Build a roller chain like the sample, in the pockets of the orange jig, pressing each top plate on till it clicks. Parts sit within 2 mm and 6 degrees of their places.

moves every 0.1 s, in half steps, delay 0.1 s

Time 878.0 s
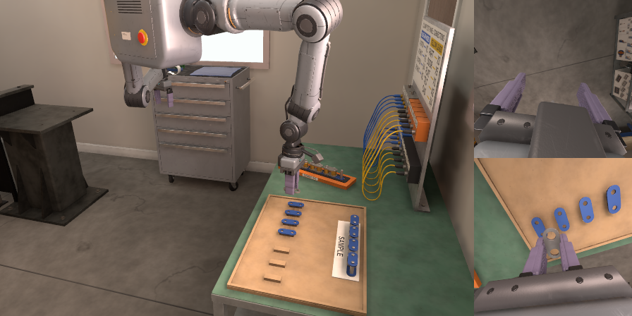C524 R545652522500600500452500412026e550514485 L403634726500600500574500432094e393598638

R531500604500506500500
R529500605500506500500
R527500605500506500500
R529500605500508500500
R529500605500508500500
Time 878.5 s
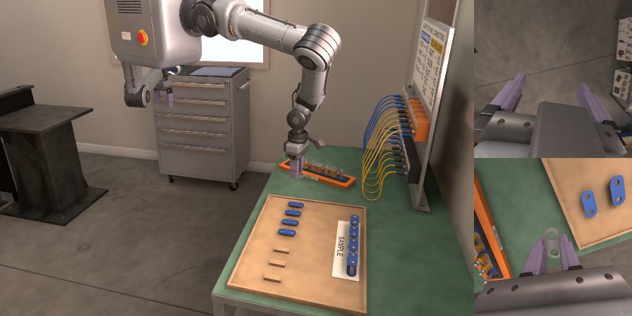C524 R553652551500600501446501416026e553533491 L403634726500600500574500432094e393598638

R529500605498506500500
R529502605498506500500e514566579
R529502605500506500500
R528504601500506500500
R525506597500508500500
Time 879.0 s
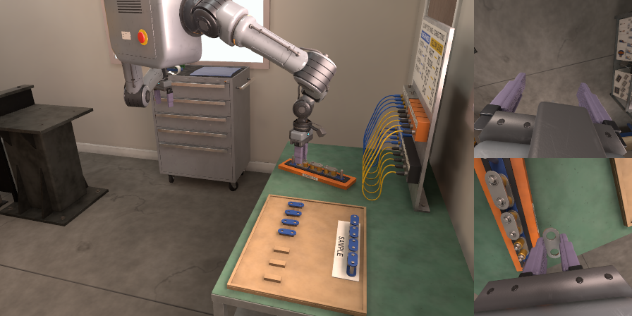C524 R561652580500600500441500419026e556552510 L403634726500600500574500432094e393598638

R521510584500508498500
R518512568500506498500
R512514545500504500500
R507514525500504500500
R504510509
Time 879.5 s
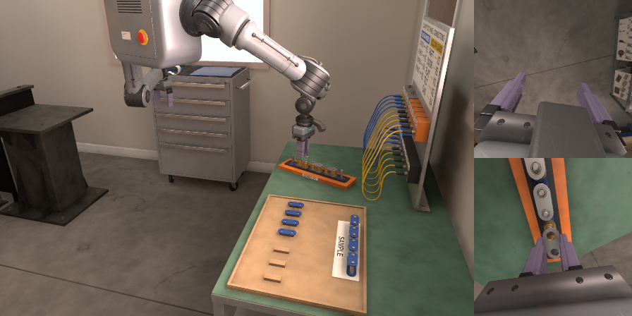C524 R566655599500600500436499423026e556561530 L403634726500600500574500432094e393598638

hold
R500500500
hold
R500502500
R500512500495500505500
R498520502490500510500
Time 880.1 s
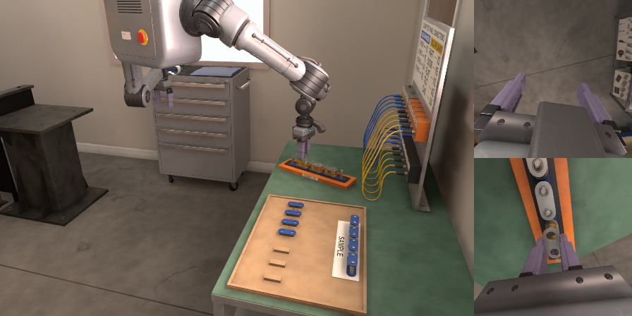C524 R567657599499600499435499424026e556562532 L403634726500600500574500432094e393598638

R499520504488500510500
R500516500489500508500
R502510500
R500508498
hold
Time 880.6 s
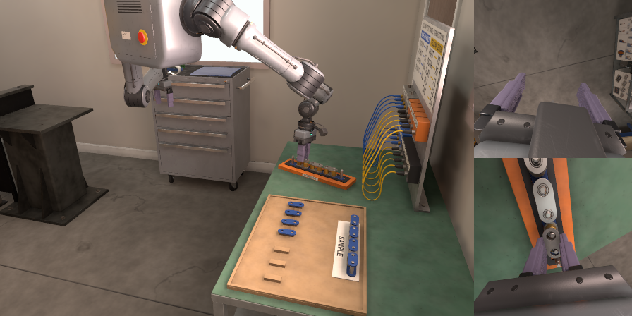C524 R567661600492599491436488424026e555564541 L403634726500600500574500432094e393598638

R495502497
R495502495
R495504495504500497500
R497504496509500492500
R498502498512500490500
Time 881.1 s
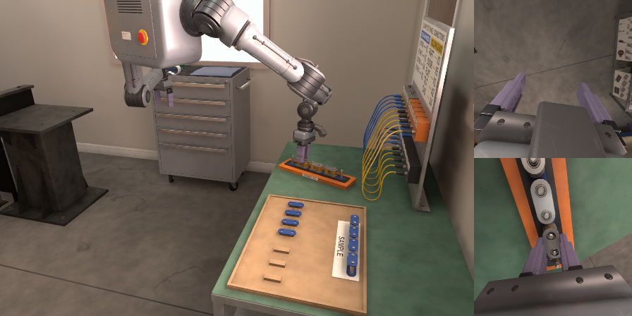C524 R566662599496600494436493424026e555564537 L403634726500600500574500432094e393598638

R498502500511500492500
R500502502507500495500
hold
hold
hold
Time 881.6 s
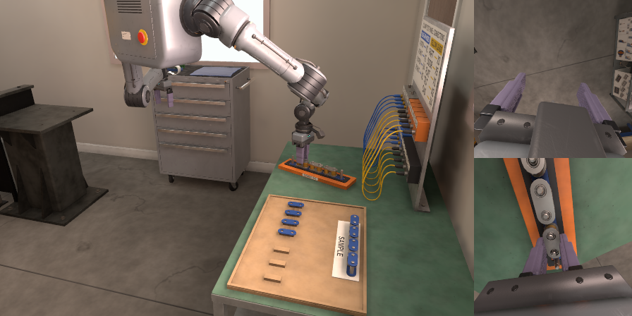C524 R566662599500600500435500424026e555564532 L403634726500600500574500432094e393598638

R500504500
R500506500
R500508500
R498510500
R498512500
R498514500
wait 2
R498508500
R498502500
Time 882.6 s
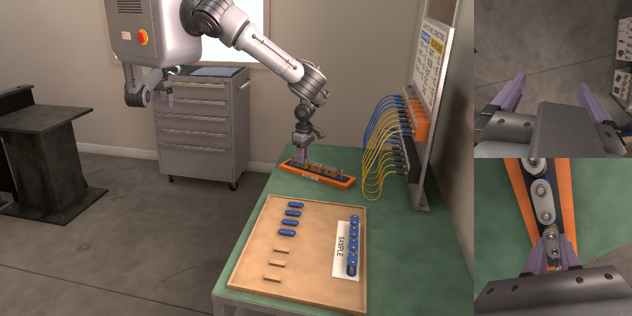C524 R566663600500600500435500424026e555564533 L403635726500600500574500432094e393598638

R498498500
R498494500
hold
R500496500
hold
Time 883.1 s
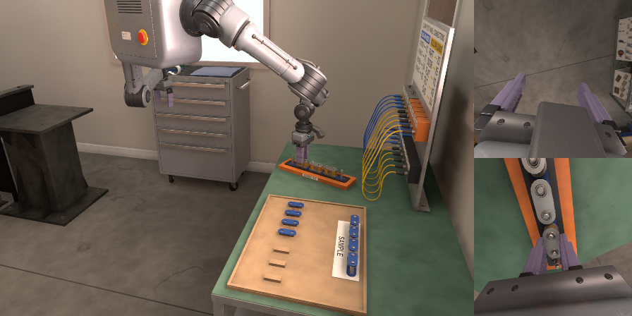C524 R566662600501600500435501424026e555564532 L403634726500600500574500432094e393598638

hold
R500502500
R500506500500500500515
R500506500500500500512
hold
hold
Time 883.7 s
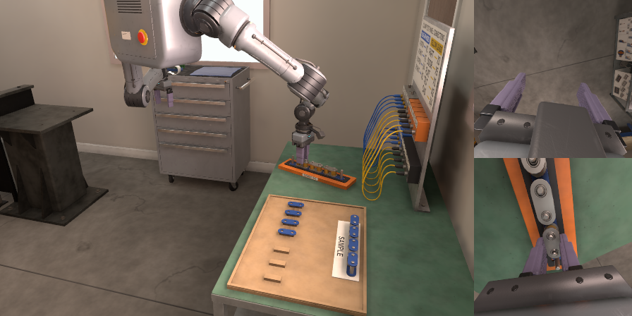C524 R566663600500600500435500424026e555564532 L403634726500600500574500432094e393598638

hold
hold
R500496500
R500480500
R499466496
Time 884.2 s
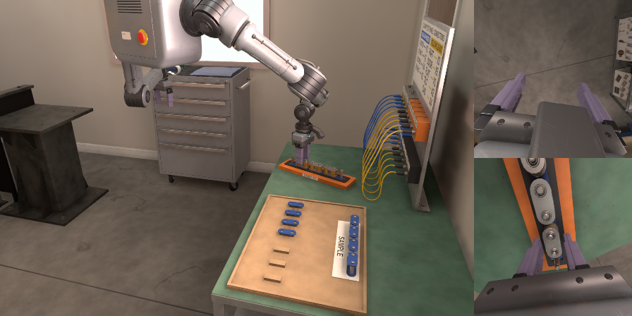C524 R566662599500600500435500424038e555564532 L403634726500600500574500432094e393598638

R496464476500496500500
R489472451500492502500
R483484426500490502500
R478490412500488500500
R477494407500488500500
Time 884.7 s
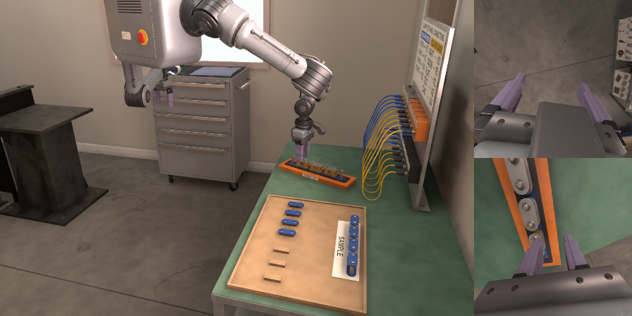C524 R563654584500600500441501419038e556556516 L403634726500600500574500432094e393598638

R479496404500488500500
R479498404500486500500
R479500404500486502500
R479502404500488502500
R479502404500488500500
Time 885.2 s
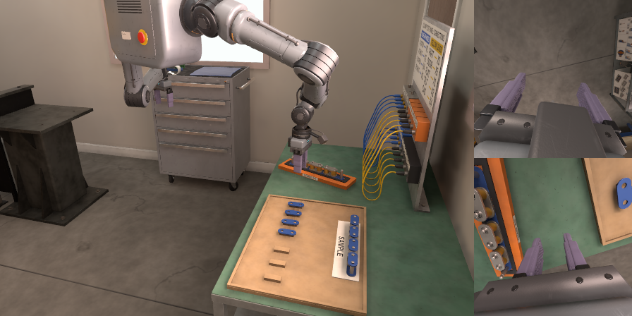C524 R557654558500600500452500412038e554541496 L403634726500600500574500432094e393598638

R479506404500488500500
R477510407500488500500
R480516410500488500500
R481520418500488500500
R486526433500488500500
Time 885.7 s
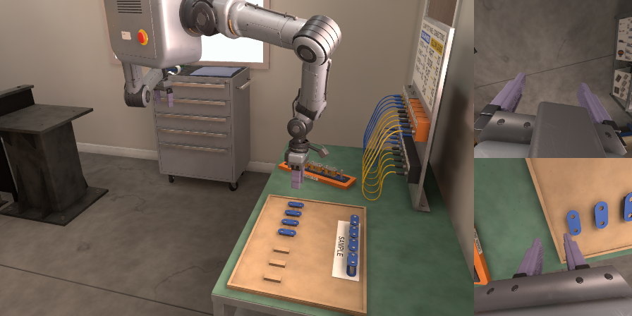C524 R551657532500600500462500407038e551526487 L403634726500600500574500432094e393598638

R489530451500488500500
R493530473500490500500
R498524488500492500500
R497514496
hold
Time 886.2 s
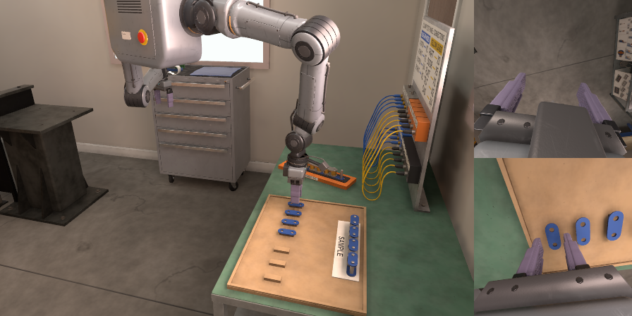C524 R549664525500600500470500405038e550528487 L403634726500600500574500432094e393598638

hold
hold
R502510500
R502520500
R500520500
R500516502
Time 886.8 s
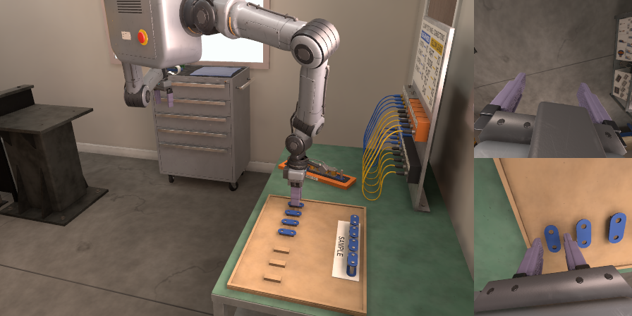C524 R550666525500600500470500405038e550530487 L403634726500600500574500432094e393598638

hold
hold
R500500500500500500462
hold
hold
hold
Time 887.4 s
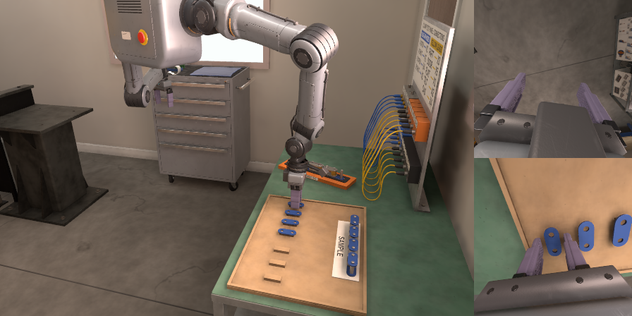C524 R550668525500600500470500405038e550532487 L403634726500600500574500432094e393598638

hold
hold
R500498500
R500492500
R500482500
R500472500
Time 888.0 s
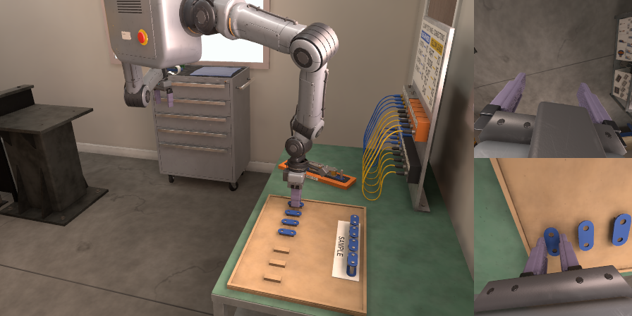C524 R549667525500600500470500405024e550532487 L403634726500600500574500432094e393598638

R502466500
R502470500
R500478500
R498488500
R500496500
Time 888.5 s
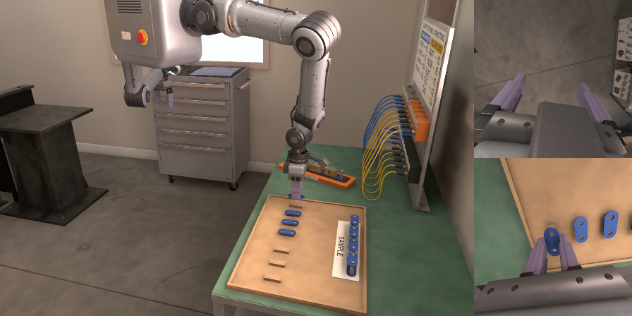C524 R549659525500600500470500405024e551524486 L403634726500600500574500432094e393598638

hold
hold
R508482509500504500500
R520466521500508500500
R542464539500512500500
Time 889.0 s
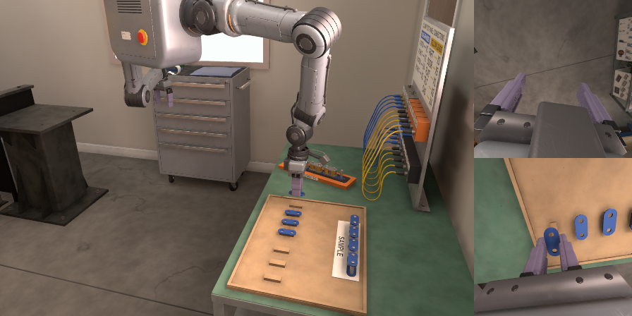C524 R552656527500600500467500406024e551522486 L403634726500600500574500432094e393598638

R557472557500514500500
R565482570500514500500
R570488575500514500500
R572494575500514500500
R572498575500514500500e516560546
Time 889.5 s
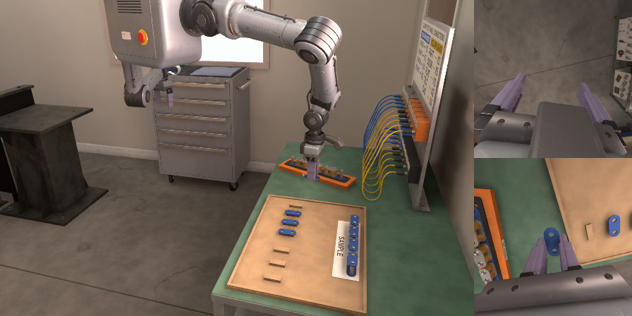C524 R568651544500600501456501410024e553529490 L403634726500600500574500432094e393598638

R572500575498514500500
R572500577500514500500
R568504573500514500500
R565506568500514498500
R555510559500514498500
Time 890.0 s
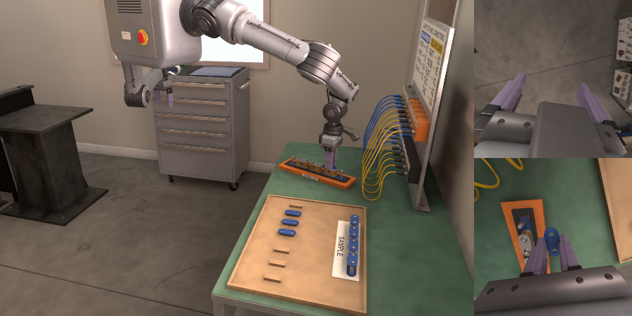C524 R589651566500600500443500418024e558548509 L403634726500600500574500432094e393598638

R545512547500514498500
R530514531500512500500
R519516517500508500500
R509510506
hold
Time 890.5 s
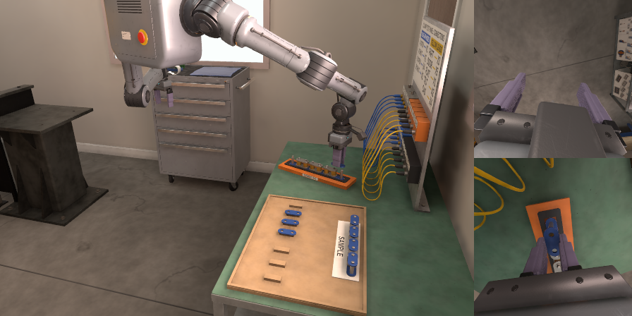C524 R597655574500600500436500423024e559553520 L403634726500600500574500432094e393598638

hold
R502504498
R502508500
R500512500
R500512500
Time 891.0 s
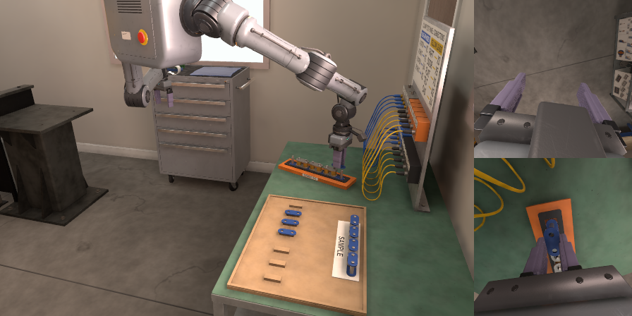C524 R597656574500600500436500423024e559554520 L403634726500600500574500432094e393598638

R500512500
R500510500
R500508500
R500506500
hold
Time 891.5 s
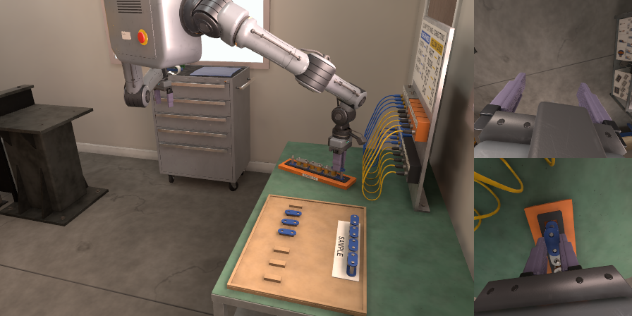C524 R597659574500600500436500423024e559555522 L403634726500600500574500432094e393598638

hold
R500500500
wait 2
R500504500
R502508500
R500508500
R500510500
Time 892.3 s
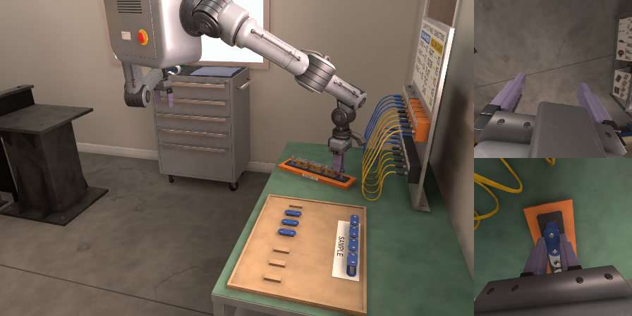C524 R597660574500600500436500423024e558555522 L403634726500600500574500432094e393598638

R500512500
R500514500
hold
hold
R500508498
R500502498
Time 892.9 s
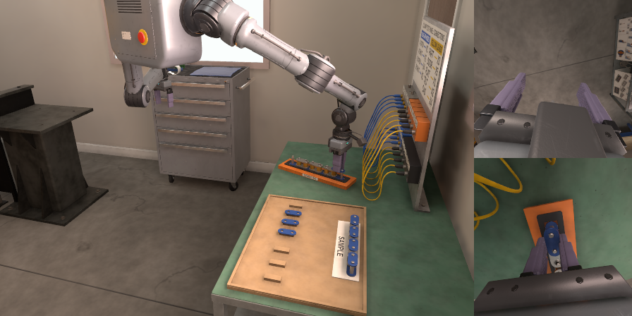C524 R597660574499600500436500423024e558556522 L403634726500600500574500432094e393598638

R500498500
R500496500
R500494500
hold
hold
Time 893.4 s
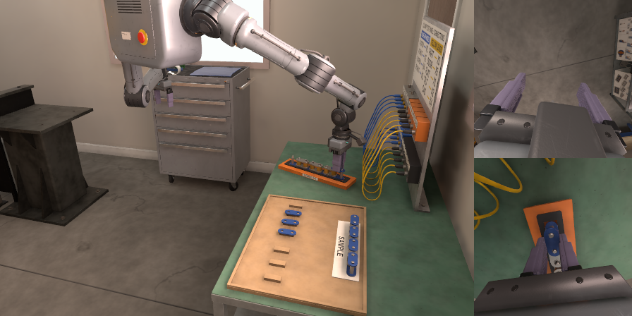C524 R597660574500600500436500423024e558555522 L403634726500600500574500432094e393598638

hold
R500502500
R500504500500500500514
R500504500500500500512
hold
hold
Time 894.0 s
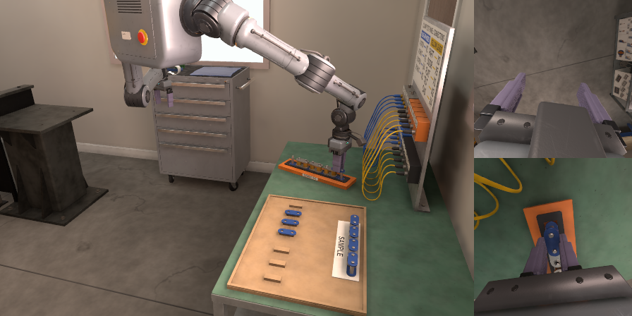C524 R597660574500600500436500423025e558555522 L403634726500600500574500432094e393598638

hold
hold
R500498500
R500490500
R500480498
R487476486500498500500
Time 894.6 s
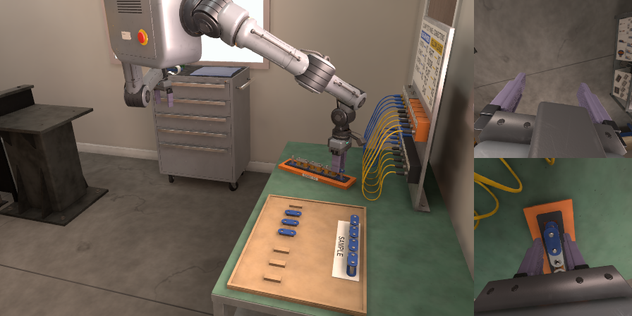C524 R597659574500600500436500423036e559554521 L403634726500600500574500432094e393598638

R472478470500494500500
R456484445500490500500
R443488429500488500500
R435492420500486500500
R433496418500486502500
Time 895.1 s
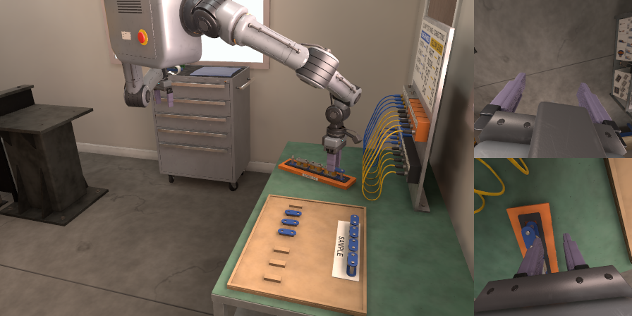C524 R586654560501600500442501418036e556545502 L403634726500600500574500432094e393598638

R433498418500488502500
R433498420500488500500
R433500418500488500500
R433502418500488502500
R433504418500488502500
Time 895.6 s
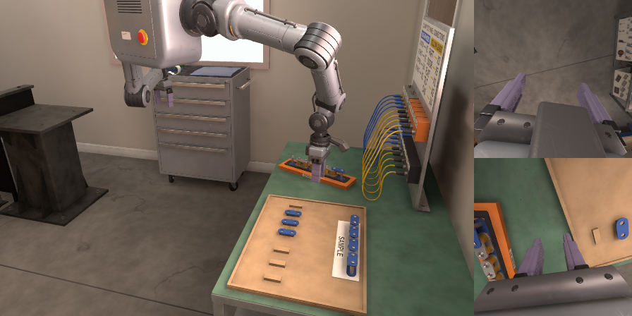C524 R569653540501600500452500413036e553530490 L403634726500600500574500432094e393598638

R433508420500486500500
R435514422500486500500
R440520425500488500500
R450528438500488500500
R462534456502488500500
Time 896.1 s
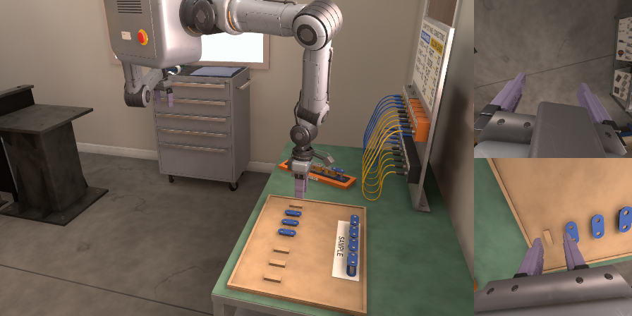C524 R549657516500600499464500407036e551519485 L403634726500600500574500432094e393598638

R479532475502490500500
R490526488500494500500
R497514496
R500504500500498500500
hold
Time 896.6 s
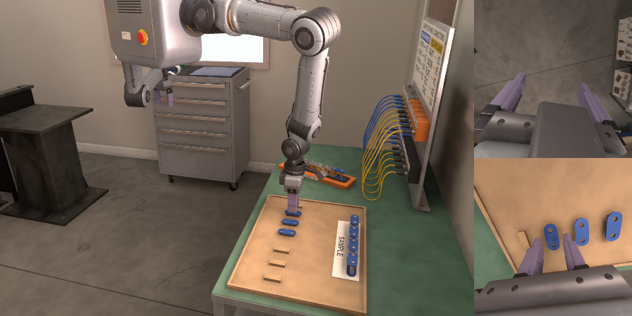C524 R545664511500600500470500405036e550522485 L403634726500600500574500432094e393598638

R500500500
R500502500
R500512502
R498520502
R498520502
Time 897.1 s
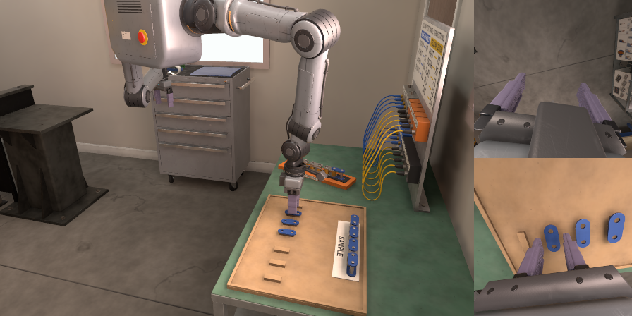C524 R545665511500600500471500404036e550524485 L403634726500600500574500432094e393598638

R500516500
R502508500
hold
hold
R500500500500500500464
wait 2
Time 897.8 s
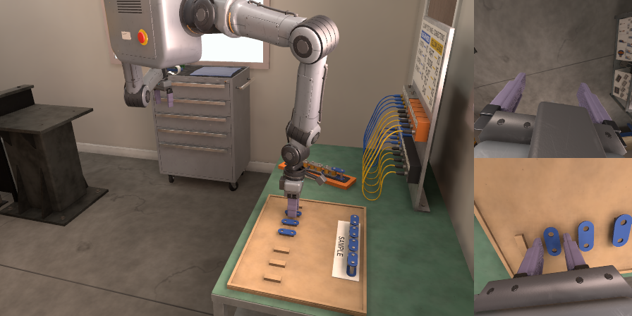C524 R545668512500600500471500404036e549527485 L403634726500600500574500432094e393598638

hold
hold
hold
R500496500
R500488500
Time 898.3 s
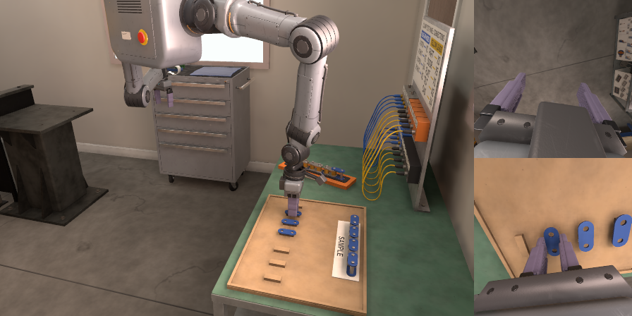C524 R545668512500600500471500404024e549527485 L403634726500600500574500432094e393598638

R500476500
R500466500
R500466500
R500474500
R500484500
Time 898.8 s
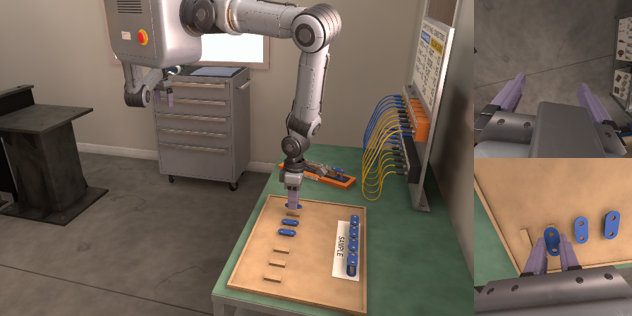C524 R545661511500600500471500404024e550520485 L403634726500600500574500432094e393598638

hold
hold
hold
R506482511500504500500
R515466528500508500500
R529464552498510500500
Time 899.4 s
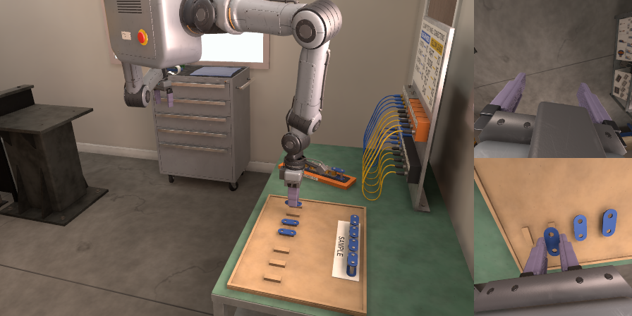C524 R546657513500600500469500405024e551516485 L403634726500600500574500432094e393598638

R540472574498512500500
R548480589500512500500
R551488593500512500500
R551494594500514500500
R551498594500514500500
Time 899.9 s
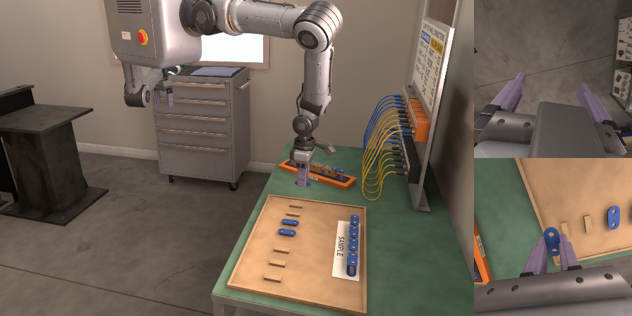C524 R557651533500600500459500409024e552522487 L403634726500600500574500432094e393598638

R551498594500512500500e513572540
R551500594500512500500
R551500594500512500500
R549502593500512500500
R549506593500512500500
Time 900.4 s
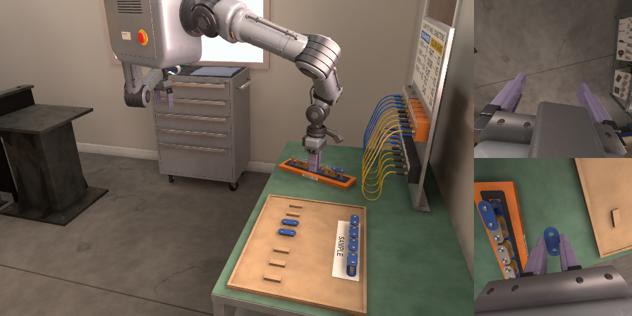C524 R571651559500600500448500415024e555542498 L403634726500600500574500432094e393598638

R548508589500512500500
R540510574500512498500
R533512559500512498500
R521514539500510500500
R512514522500508500500
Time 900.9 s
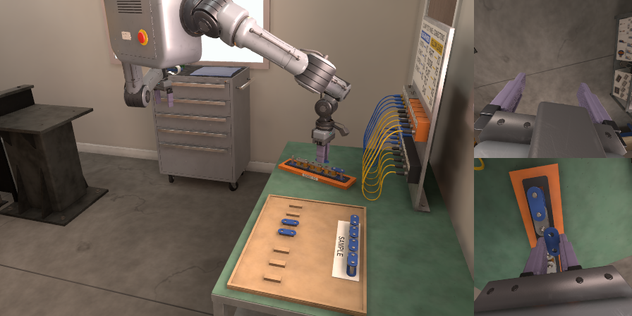C524 R583653581500600500438500421024e558555519 L403634726500600500574500432094e393598638

R506510509
hold
hold
hold
R500502500
R500506500
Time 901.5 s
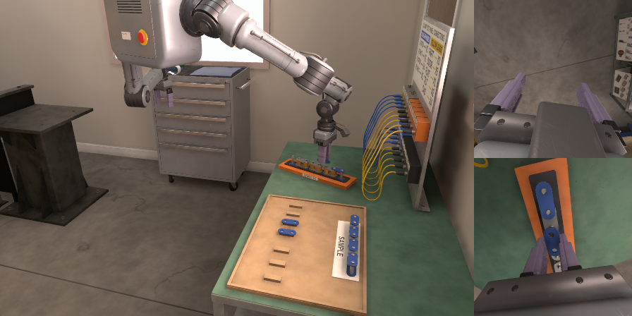C524 R585655584500600500436500423024e558557522 L403634726500600500574500432094e393598638

R500512500
R500514498
R500512498
R500508500
R500506500
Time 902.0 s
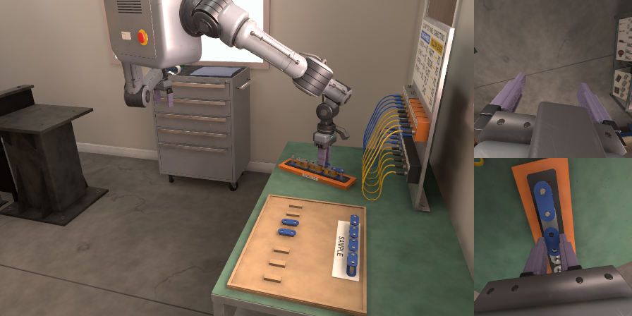C524 R585658584500600500436500423024e557558523 L403634726500600500574500432094e393598638

R500506500
hold
hold
hold
R500504500
R500508500
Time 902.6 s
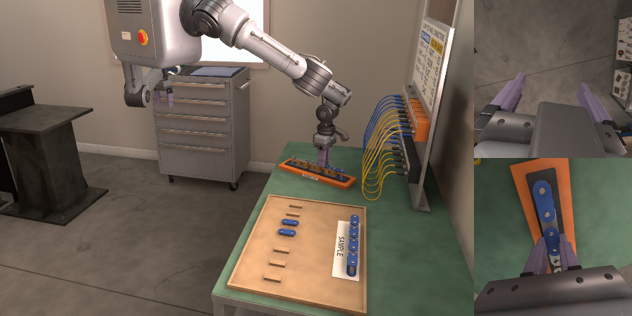C524 R585659584500600500436500423024e557559524 L403634726500600500574500432094e393598638

R500510500
R500510500
R500512500
hold
R500514500
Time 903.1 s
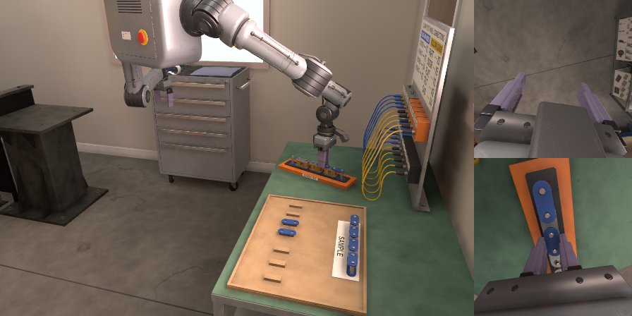C524 R585660584500600500436500423024e557559524 L403634726500600500574500432094e393598638

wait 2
R498508500
R498502500
R500498500
R500494500
hold
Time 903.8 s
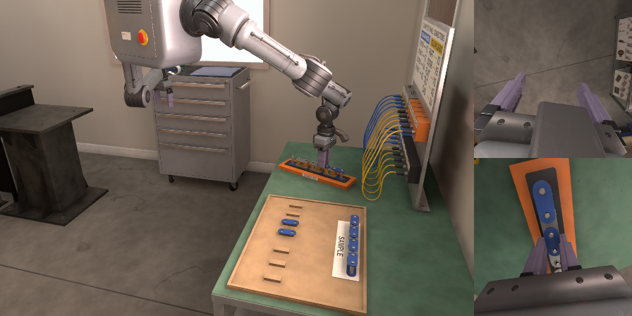C524 R585660584500600500436500423024e557559524 L403634726500600500574500432094e393598638

R500494500
hold
hold
R500500500
R500504500500500500515
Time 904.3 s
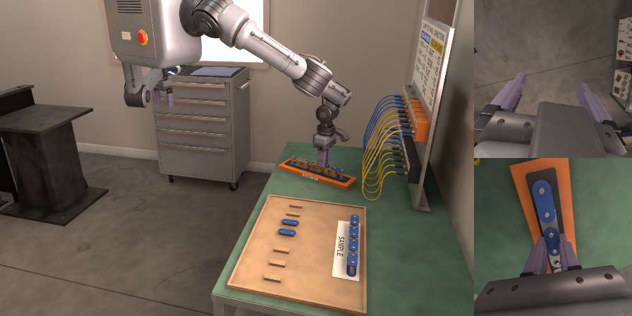C524 R585660584500600500436500423024e557559523 L403634726500600500574500432094e393598638

R500504500500500500512
hold
hold
hold
hold
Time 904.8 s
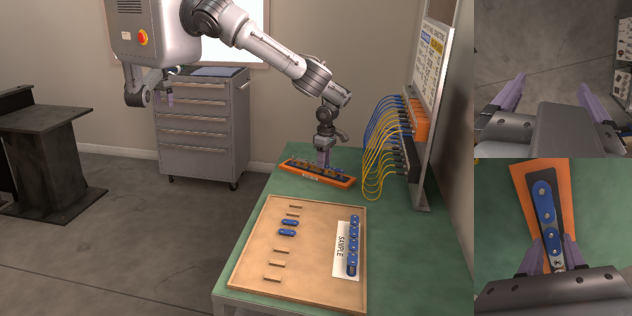C524 R585660584500600500436500423036e557559524 L403634726500600500574500432094e393598638

R500498500
R500490500
R500480498
R493476485500498500500
R484476468498494500500
R472482444498492500500
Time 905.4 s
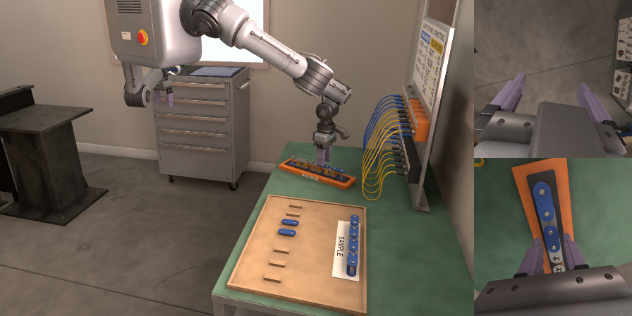C524 R584656582500600500437500423036e557556519 L403634726500600500574500432094e393598638

R462486425500490500500
R456490414500490500500
R456494412500490500500
R456496412500490502500
R454498411500490502500
